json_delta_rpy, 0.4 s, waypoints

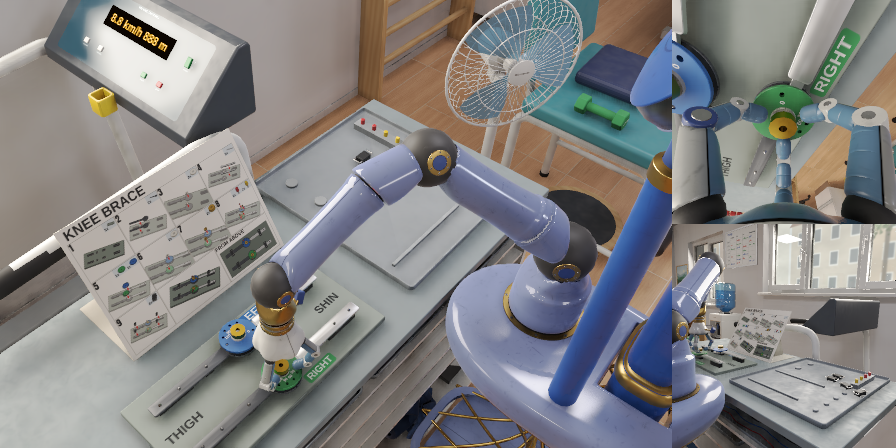R 367 440 55, 0 0 -100, -98 18 0, 40, tips 0 -28 132, 24 14 133, -24 13 133. Base. Camera -133 888 1138, 44 -53 -72, -76 -65 1

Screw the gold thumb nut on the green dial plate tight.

{"arm": {"position": {"x": 0.2, "y": 0.3, "z": -0.1}, "rotation": {"roll": 0.0, "pitch": 0.0, "yaw": 6.8}, "grip": 0.25, "thumb": {"thumb_x": 0.0, "thumb_y": 2.0, "thumb_z": 0.0}, "index": {"index_x": -2.5, "index_y": -1.5, "index_z": -0.5}, "middle": {"middle_x": 2.5, "middle_y": -1.0, "middle_z": -0.5}}, "base": {"forward": -0.1, "left": 0.0, "turn_left": 0.0}}
